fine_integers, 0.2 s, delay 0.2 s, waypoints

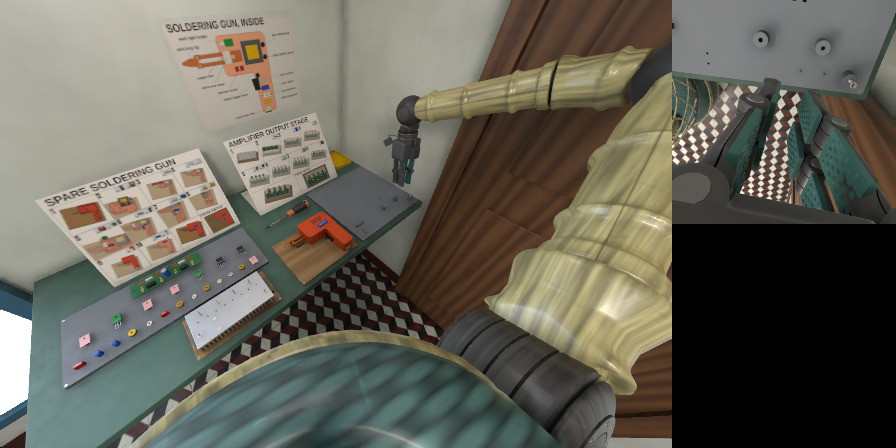R 633 -566 959, -14 -1 -99, 8 -100 0, 19. Base. Head -27 47. Camera 122 -37 1454, 61 -30 -73, -45 -89 0
63332,-56563,95939,31300,1282,-2194,1899,0,0,0,-4626,8187

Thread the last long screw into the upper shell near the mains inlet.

61895,-64952,92678,31320,-229,-2262,1899,-2,10,-4,-4603,8179
